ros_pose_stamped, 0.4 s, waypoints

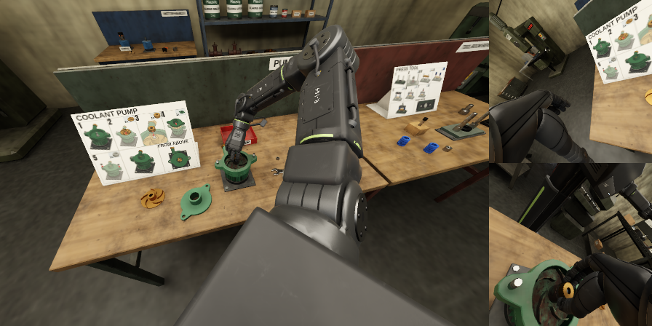R 385 -426 130, 16 6 -98, -33 94 0, 21, tips 13 19 104, 20 53 105, 4 53 105, -9 35 47, -19 35 43. L 559 102 305, 0 0 -100, -100 0 0, 81, tips 13 10 103, 18 -89 104, 3 -90 105, -11 -90 102, -24 -88 86. Base. Head -56 48. Camera 98 -67 599, 38 -56 -74, -83 -56 0
right_pose: {position: {x: 0.3846, y: -0.4260, z: 0.1304}, orientation: {x: -0.167, y: 0.982, z: 0.015, w: 0.087}}
right_gripper: {position: 0.0210}
right_thumb: {thumb_x: 0.0130, thumb_y: 0.0192, thumb_z: 0.1041}
right_index: {index_x: 0.0203, index_y: 0.0529, index_z: 0.1047}
right_middle: {middle_x: 0.0044, middle_y: 0.0527, middle_z: 0.1052}
right_ring: {ring_x: -0.0086, ring_y: 0.0350, ring_z: 0.0471}
right_little: {little_x: -0.0186, little_y: 0.0348, little_z: 0.0431}
left_pose: {position: {x: 0.5589, y: 0.1023, z: 0.3052}, orientation: {x: -0.707, y: 0.707, z: 0.001, w: 0.000}}
left_gripper: {position: 0.0806}
left_thumb: {thumb_x: 0.0126, thumb_y: 0.0103, thumb_z: 0.1033}
left_index: {index_x: 0.0177, index_y: -0.0891, index_z: 0.1042}
left_middle: {middle_x: 0.0033, middle_y: -0.0896, middle_z: 0.1052}
left_ring: {ring_x: -0.0106, ring_y: -0.0901, ring_z: 0.1021}
left_little: {little_x: -0.0237, little_y: -0.0879, little_z: 0.0857}
base: {forward: 0.0000, left: 0.0000, turn_left: 0.000}
head: {pan: -0.970, tilt: 0.830}

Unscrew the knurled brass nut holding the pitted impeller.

right_pose: {position: {x: 0.3863, y: -0.4246, z: 0.1290}, orientation: {x: 0.023, y: 0.998, z: 0.000, w: 0.066}}
right_gripper: {position: 0.0311}
right_thumb: {thumb_x: 0.0130, thumb_y: 0.0130, thumb_z: 0.1041}
right_index: {index_x: 0.0202, index_y: 0.0598, index_z: 0.1048}
right_middle: {middle_x: 0.0044, middle_y: 0.0596, middle_z: 0.1053}
right_ring: {ring_x: -0.0085, ring_y: 0.0342, ring_z: 0.0488}
right_little: {little_x: -0.0183, little_y: 0.0349, little_z: 0.0436}
left_pose: {position: {x: 0.5594, y: 0.1021, z: 0.3050}, orientation: {x: -0.707, y: 0.707, z: 0.002, w: 0.000}}
head: {pan: -0.969, tilt: 0.830}
